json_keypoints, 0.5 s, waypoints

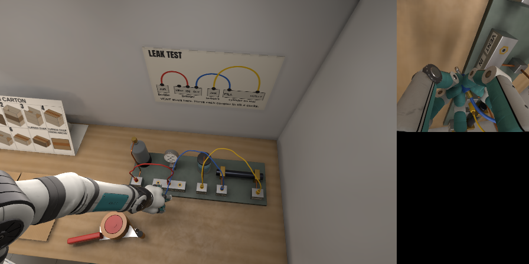R 524 -150 121, 31 -10 -95, 87 -38 32, 14, tips 0 -12 142, 10 -3 140, 13 10 143, -13 9 143, -9 -3 141. Base. Camera 337 -389 1069, 49 19 -85, 37 -93 0
{"arm": {"points": [486.9, -137.7, 234.7, 509.5, -143.1, 115.8, 538.5, -155.9, 126.6], "thumb": [0.0, -12.1, 141.9], "index": [9.7, -3.3, 140.5], "middle": [13.2, 9.7, 143.4], "ring": [-13.1, 8.9, 143.0], "little": [-9.0, -3.3, 140.5]}, "base": [0.0, 0.0, 0.000]}

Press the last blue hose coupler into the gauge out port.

{"arm": {"points": [486.6, -146.0, 235.3, 527.2, -155.4, 122.3, 544.4, -162.1, 130.9], "thumb": [0.0, -9.6, 140.3], "index": [5.3, -1.8, 137.6], "middle": [2.7, 3.9, 137.8], "ring": [-3.1, 3.2, 137.4], "little": [-4.3, -1.7, 137.5]}, "base": [0.0, -0.2, 0.000]}
